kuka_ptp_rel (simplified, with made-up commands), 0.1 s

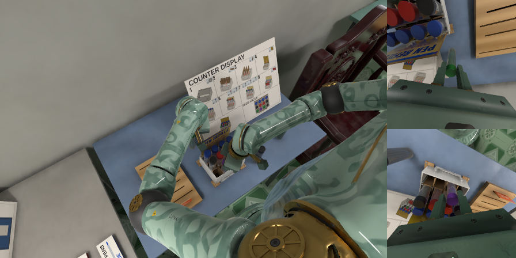R joints 42 7 -85 95 64 -103 82, 310 54 112, 14 10 -99, -57 82 0, 29. L joints 45 25 -66 89 72 -96 59, 460 105 138, 16 -8 -98, 44 90 0, 25. Torso joints 455. Base. Camera 103 323 893, 43 -27 -86, -56 -83 -2

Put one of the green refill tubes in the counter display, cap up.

R: PTP_REL {A1 0.23, A2 0.37, A3 0.22, A4 1.36, A5 0.88, A6 -1.30, A7 0.95}
R: GRIP(39.5)
L: PTP_REL {A1 -0.41, A2 3.62, A3 0.07, A4 5.75, A5 1.94, A6 -1.84, A7 0.70}
L: GRIP(0.1)
